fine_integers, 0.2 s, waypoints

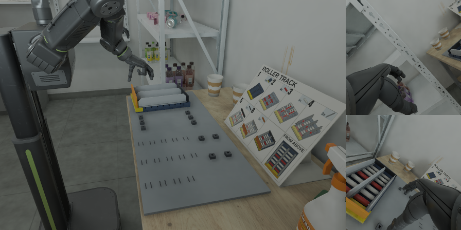R 398 -89 197, 5 6 -100, 100 -5 4, 81, tips 12 -9 104, 20 87 105, 6 88 106, -8 33 56, -18 33 50. L 378 435 279, 31 -1 -95, -95 1 -31, 63, tips 12 -1 104, 20 -77 105, 5 -77 106, -8 -34 56, -18 -33 50. Base. Camera 252 -1100 541, 25 85 -46, 96 -28 0
39824,-8928,19733,-22670,-21560,-1144,8060,1235,-899,10372,2022,8689,10478,583,8809,10575,-837,3337,5579,-1816,3267,5012,37798,43529,27878,-20429,20687,-3260,6291,1248,-135,10440,2021,-7681,10548,488,-7689,10563,-813,-3405,5588,-1821,-3284,5029,0,0,0

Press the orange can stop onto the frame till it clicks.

40426,-12120,20591,-22705,-21567,-1088,8060,1236,-1090,10313,2024,8882,10428,577,8952,10560,-841,3333,5571,-1798,3263,5018,37822,43535,27879,-20434,20682,-3246,6310,1250,-84,10440,2018,-7760,10544,485,-7706,10564,-814,-3409,5537,-1809,-3285,5039,-2,2,-1
